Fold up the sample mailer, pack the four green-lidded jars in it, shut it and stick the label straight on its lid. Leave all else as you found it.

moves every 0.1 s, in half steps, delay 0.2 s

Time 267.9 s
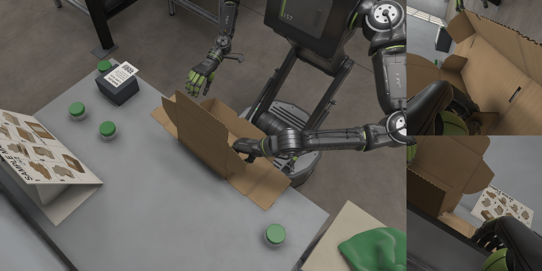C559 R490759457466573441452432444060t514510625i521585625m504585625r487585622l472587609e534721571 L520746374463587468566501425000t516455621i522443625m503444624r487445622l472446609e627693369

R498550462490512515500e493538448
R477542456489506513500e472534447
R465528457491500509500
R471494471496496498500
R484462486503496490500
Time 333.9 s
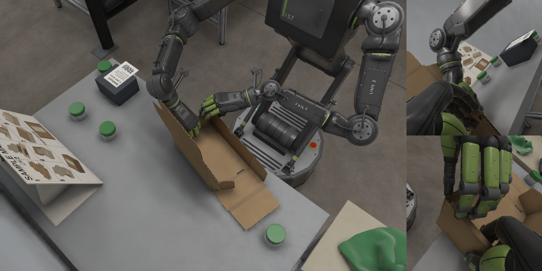C559 R479748411493599512578513438002t522550622i521568625m504564623r487560621l473563609e477697489 L501737421448585495585552506049t515485625i521422625m505419625r488421622l472419609e611715384

hold
hold
R492532517
R492534517 L499564494m500525497
R492536517
R492538517 L501566494
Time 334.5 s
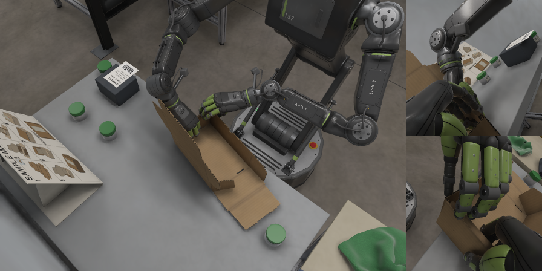C559 R479748411493599511577512438002t522550622i521569625m504565623r487560622l473563609e477697490 L501737421448585495585552506049t515485625i521422625m504419626r488421622l472419609e611715384

R492540517
R492542517
R492544517
R494544515
R494546515
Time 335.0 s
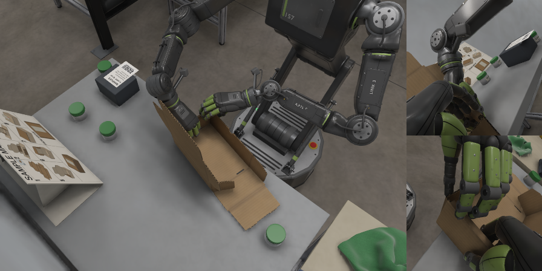C559 R479748411494599511578512438002t522550622i521569625m504564623r487560621l473563609e477697489 L500737421448585495585553506049t515485625i521422625m504419625r488421622l472419609e611715384

R494548515
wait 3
R495540515t498524486i499480494m500494499 L500562496
R497532512506498501500t497517491i499484496m500496500r501500500 L500560496
R499524510504500500500t496510495i499488497m500498500 L502558496
R499516508502500500500t495507497i500490498m500499501 L502556496
